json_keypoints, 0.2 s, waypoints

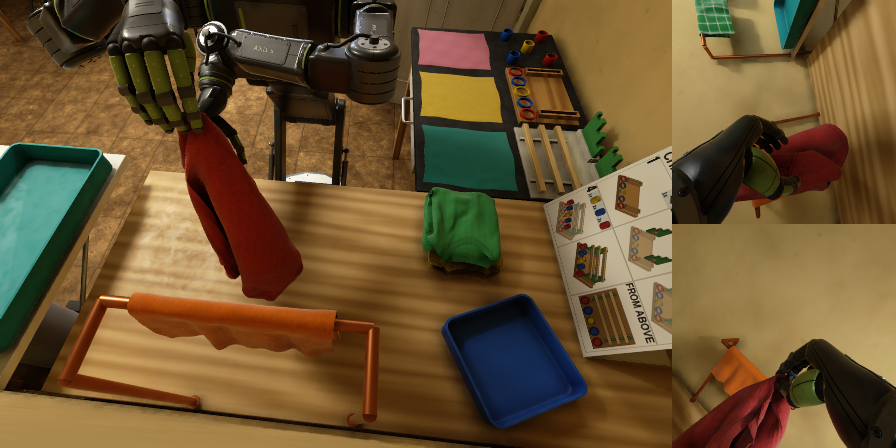R 580 28 532, 54 21 -82, 76 30 58, 0, tips 16 47 121, 21 59 126, 4 54 124, -12 51 121, -28 53 109. L 468 -26 312, 56 55 -62, -70 72 0, 50, tips 15 -14 124, 21 -79 125, 4 -79 125, -13 -79 122, -28 -82 110. Base. Camera 872 235 812, -51 -6 -86, -12 99 0
{"right": {"points": [515.6, 2.3, 630.2, 572.3, 24.8, 526.4, 587.5, 30.9, 537.9], "thumb": [15.8, 47.1, 120.7], "index": [21.2, 59.2, 125.9], "middle": [4.3, 54.3, 124.0], "ring": [-12.4, 50.6, 121.4], "little": [-28.0, 53.5, 109.4]}, "left": {"points": [400.2, -91.3, 386.4, 443.4, -0.8, 311.9, 492.0, -50.6, 312.1], "thumb": [15.2, -14.3, 124.4], "index": [21.1, -79.0, 125.3], "middle": [3.5, -78.8, 125.5], "ring": [-12.6, -79.1, 122.0], "little": [-27.5, -81.7, 109.5]}, "base": [0.0, 0.0, 0.000]}

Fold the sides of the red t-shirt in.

{"right": {"points": [515.3, 2.2, 629.7, 571.9, 24.6, 525.8, 587.3, 30.7, 537.5], "thumb": [18.4, 66.5, 110.6], "index": [19.8, 40.0, 117.9], "middle": [4.3, 48.5, 121.0], "little": [-27.8, 54.2, 109.4]}, "left": {"points": [399.8, -82.4, 384.7, 446.5, 9.5, 312.0, 497.6, -49.7, 312.1], "thumb": [15.2, -8.3, 124.4], "index": [21.1, -85.0, 125.3], "middle": [3.6, -84.8, 125.5], "ring": [-12.6, -85.1, 122.0], "little": [-27.5, -87.7, 109.5]}, "base": [0.6, -0.9, -0.001]}
